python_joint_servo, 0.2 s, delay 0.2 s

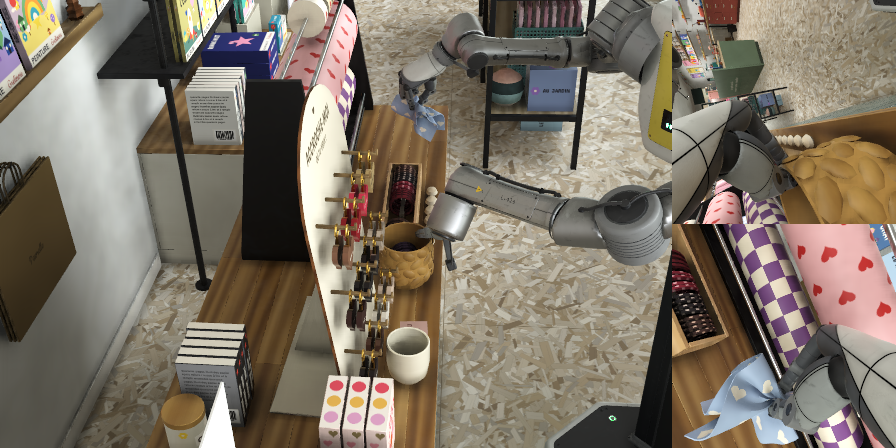R joints -50 35 50 122 44 -59 -8, 128 -765 171, -12 -35 -93, 93 -37 2, 1, tips 16 32 134, 19 51 134, 7 48 68, -11 47 60. L joints 70 -13 -77 61 112 -47 -139, 406 -418 94, 12 -81 -58, 98 2 17, 0, tips 17 -39 134, 18 -55 135, 7 -49 68, -12 -47 60. Torso joints 905. Camera 1417 676 1140, -48 -67 -56, -79 61 -6
right.servo_j([-0.881, 0.610, 0.872, 2.132, 0.768, -1.034, -0.135])
right.gripper.move(0.001)
right.move_thumb(0.016, 0.032, 0.134)
right.move_index(0.019, 0.051, 0.134)
right.move_middle(0.007, 0.048, 0.068)
right.move_ring(-0.011, 0.047, 0.060)
left.servo_j([1.218, -0.222, -1.342, 1.056, 1.958, -0.824, -2.425])
left.gripper.move(0.000)
left.move_thumb(0.017, -0.039, 0.134)
left.move_index(0.018, -0.055, 0.135)
left.move_middle(0.007, -0.049, 0.068)
left.move_ring(-0.012, -0.047, 0.060)
torso.move(0.905)

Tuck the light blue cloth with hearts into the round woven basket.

right.servo_j([-0.900, 0.674, 0.862, 2.223, 0.868, -1.067, -0.143])
right.gripper.move(0.000)
right.move_thumb(0.021, 0.074, 0.116)
right.move_index(0.027, 0.015, 0.111)
right.move_ring(-0.011, 0.046, 0.061)
left.servo_j([1.218, -0.223, -1.343, 1.055, 1.958, -0.824, -2.426])
left.gripper.move(0.001)
left.move_thumb(0.017, -0.052, 0.130)
left.move_index(0.019, -0.046, 0.132)
left.move_middle(0.007, -0.049, 0.067)
